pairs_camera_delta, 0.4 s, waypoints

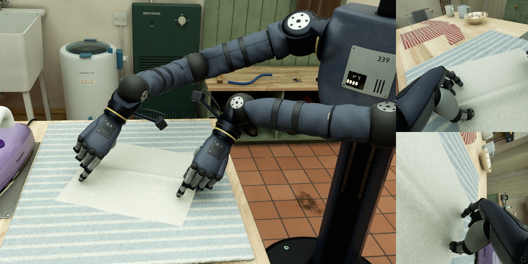R -266 89 1021, -51 70 50, -21 47 -86, 40, tips 15 8 125, 15 83 126, 6 43 70, -10 41 62, -21 40 56. L -32 122 980, -51 70 50, 20 -46 86, 37, tips 16 -10 125, 16 -80 125, 6 -44 68, -10 -41 61, -22 -40 55. Camera 597, 5 -88 -48

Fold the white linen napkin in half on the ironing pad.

R: position x=+18 y=-7 z=+7 rotation rx=+0.0 ry=+0.0 rz=+0.1 grip=-11 thumb thumb_x=+0 thumb_y=+10 thumb_z=+0 index index_x=+0 index_y=-5 index_z=+0 middle middle_x=+0 middle_y=+0 middle_z=+4 ring ring_x=+0 ring_y=+0 ring_z=+4 little little_x=+0 little_y=-1 little_z=+4 | L: position x=+3 y=-8 z=+10 rotation rx=+0.0 ry=-0.1 rz=+0.0 grip=-8 thumb thumb_x=+0 thumb_y=-6 thumb_z=+0 index index_x=-1 index_y=+5 index_z=+0 middle middle_x=+0 middle_y=+0 middle_z=+6 ring ring_x=+0 ring_y=+1 ring_z=+5 little little_x=+0 little_y=+1 little_z=+4
